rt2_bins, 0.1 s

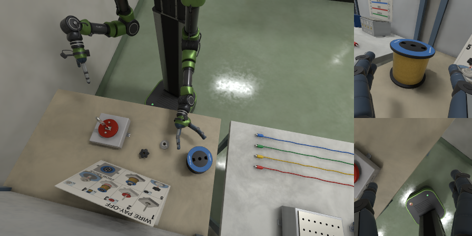R 473 -236 1066, 34 -6 -94, -45 -88 -11, 126, tips 0 -75 146, 12 74 147, -12 74 147. L 483 470 966, 58 81 -9, 81 -58 8, 126, tips 0 75 146, 12 -74 146, -12 -74 147. Base. Camera 719 539 1836, -33 -21 -92, -52 85 -1

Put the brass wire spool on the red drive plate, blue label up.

0 128 128 128 128 128 128 0 128 128 128 128 128 128 128 128 128 130 130 126 128 128 128 0 128 128 128 128 128 128 128 128 128 128 128 128
